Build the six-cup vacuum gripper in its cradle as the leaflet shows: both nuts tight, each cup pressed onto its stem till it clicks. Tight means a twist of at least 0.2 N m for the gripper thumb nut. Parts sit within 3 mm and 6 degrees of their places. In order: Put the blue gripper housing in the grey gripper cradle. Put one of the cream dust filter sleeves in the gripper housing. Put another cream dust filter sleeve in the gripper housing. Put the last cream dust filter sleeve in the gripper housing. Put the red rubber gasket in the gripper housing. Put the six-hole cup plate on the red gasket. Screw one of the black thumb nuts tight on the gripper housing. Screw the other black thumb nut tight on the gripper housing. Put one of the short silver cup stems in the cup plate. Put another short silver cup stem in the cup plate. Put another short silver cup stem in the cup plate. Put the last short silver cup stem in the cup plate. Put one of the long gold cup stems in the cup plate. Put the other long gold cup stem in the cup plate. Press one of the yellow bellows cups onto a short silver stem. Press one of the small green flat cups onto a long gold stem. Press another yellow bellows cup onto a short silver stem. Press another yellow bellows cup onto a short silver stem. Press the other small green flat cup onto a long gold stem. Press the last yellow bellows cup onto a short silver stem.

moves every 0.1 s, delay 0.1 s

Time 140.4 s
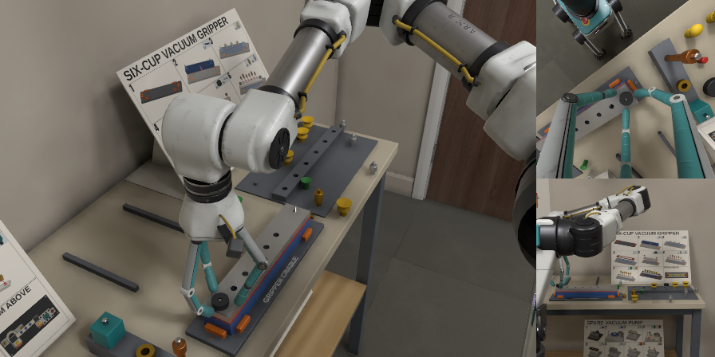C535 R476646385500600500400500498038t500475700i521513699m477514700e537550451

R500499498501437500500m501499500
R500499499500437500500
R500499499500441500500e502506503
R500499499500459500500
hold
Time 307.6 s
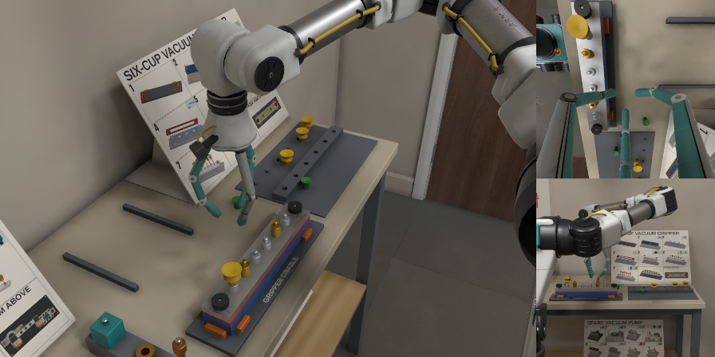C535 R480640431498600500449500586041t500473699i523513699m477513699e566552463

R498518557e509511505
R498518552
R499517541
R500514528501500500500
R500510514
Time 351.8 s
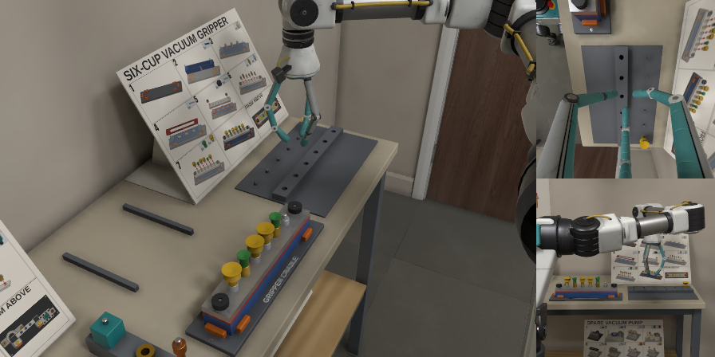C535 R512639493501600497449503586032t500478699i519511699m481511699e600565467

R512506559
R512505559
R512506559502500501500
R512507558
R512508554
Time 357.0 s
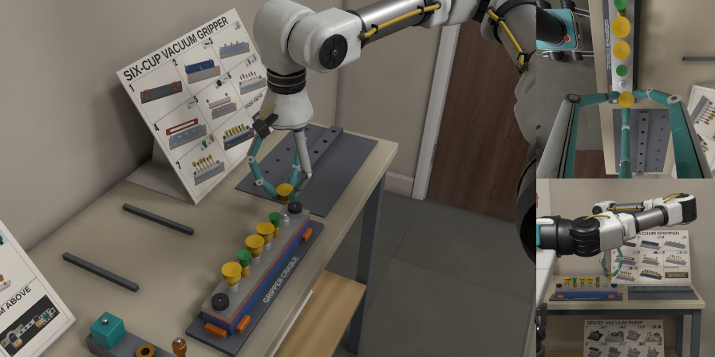C535 R503635433500600501449499586025t500481698i518510699m485509699e588557466

R499503490
R500502497
hold
hold
Ri486492495m512494496
hold
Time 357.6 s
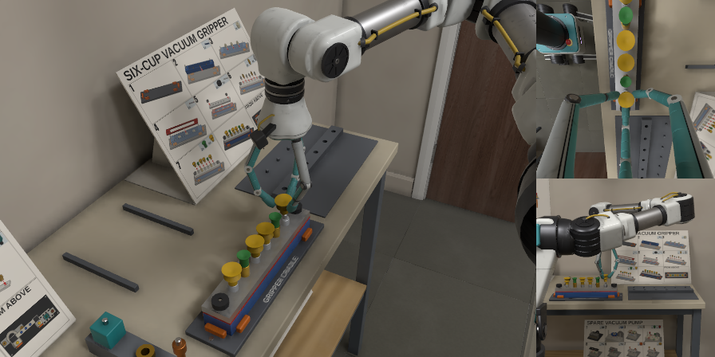C535 R502636431500600500449500586025t500481698i518510699m485509699e586557467

R500499499
hold
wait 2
R501499499498500501500
R502499500495500502500
R503500502493500504500
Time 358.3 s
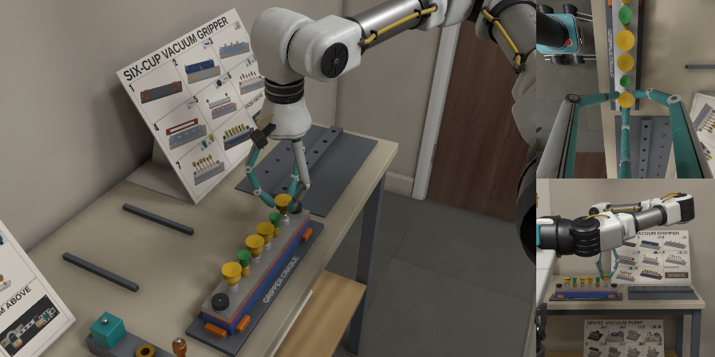C535 R502636431499600498449501586025t500481698i517510699m485509699e588558467

R503500503492500504500
R502501502493500503500
R501501500495500502500
R501502499
R500503498
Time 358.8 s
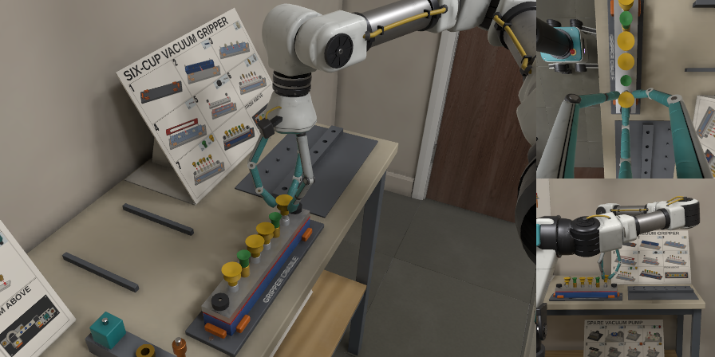C535 R503637432495599489449507586025t500481698i517510699m485509699e594561467

R500504498
R500505499
R500504499
R501504499
R501503498
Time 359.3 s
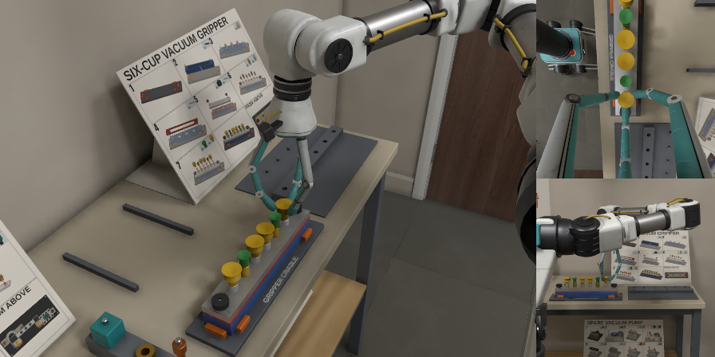C535 R502639432494599488449508586024t500481698i517510699m485508699e594562467

hold
hold
R500499499i485491494
hold
hold
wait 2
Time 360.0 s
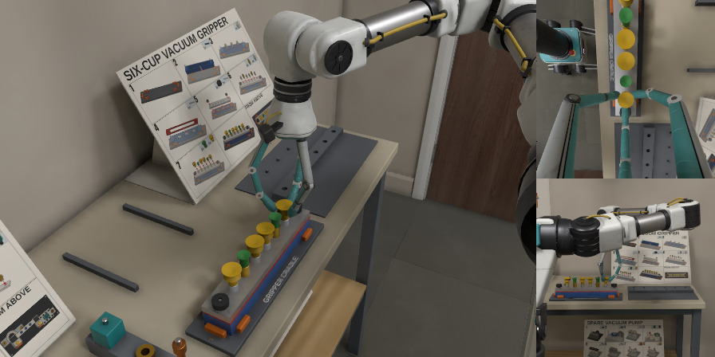C535 R503640431495599488449507586025t500481699i518510699m485508699e594562467

hold
Rt500506499i490494497m508497498
Rt500502499i497498499m502499499
Rt500499500i501500500m499500500
Rt500499500i501501500m499501500
Rt500498500i501501500m499501500
Rt500498500i502501500m498501500
Rt500493500i505503500m493504500
Rm493505500
Rm494504500
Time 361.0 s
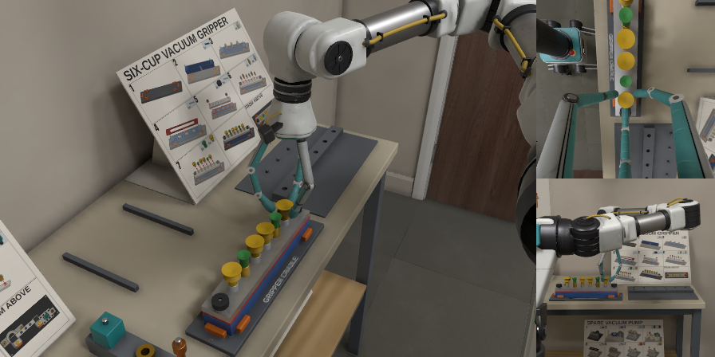C535 R503640431495599488449508586037t500475699i522513699m479511699e594562467

Rt500498501
R501496498
R501487498i501501500
R501474498
R502459498
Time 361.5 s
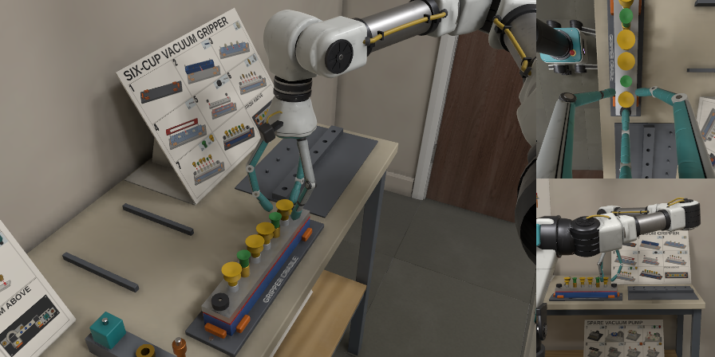C535 R503638431495599488449507586044t500471700i525514699m475514699e594561467

R504448497
R509443493
R514444490e508482495
R516452490
R515463491
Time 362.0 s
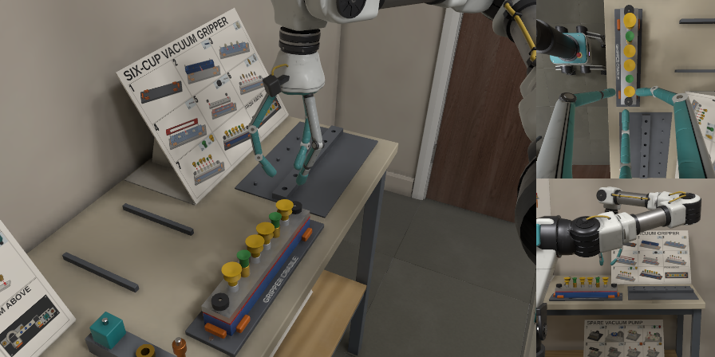C535 R505617430494599488449507586045t500471700i525514699m475514699e596556466

R509478494500500499500
R504490496
hold
hold
hold
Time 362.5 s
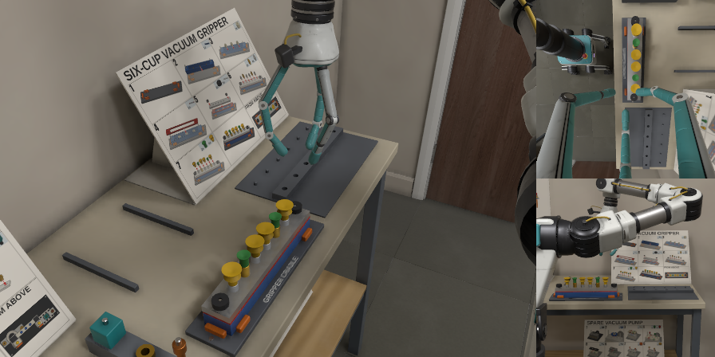C535 R509608428495599488449507586045t500471700i525514699m475514699e598553465

hold
hold
hold
hold
hold
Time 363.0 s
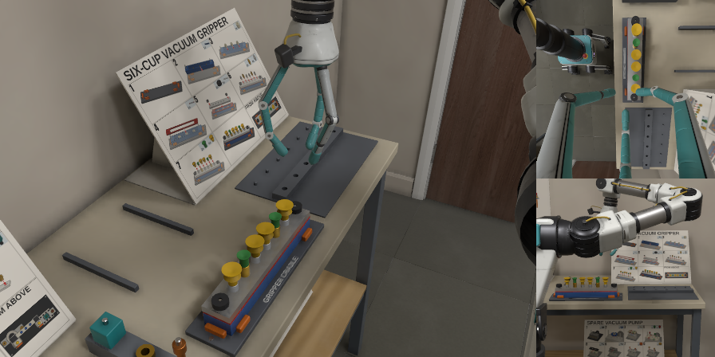C535 R509608428495599488449508586045t500471700i525514699m475514699e598553465

hold
hold
hold
hold
hold
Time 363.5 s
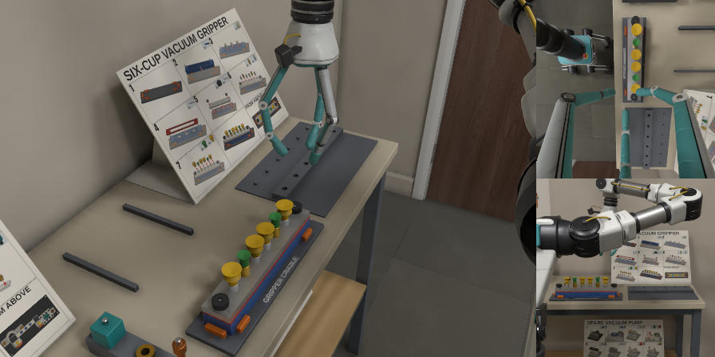C535 R509608428495599488449508586045t500471700i525514699m475514699e598553465

done
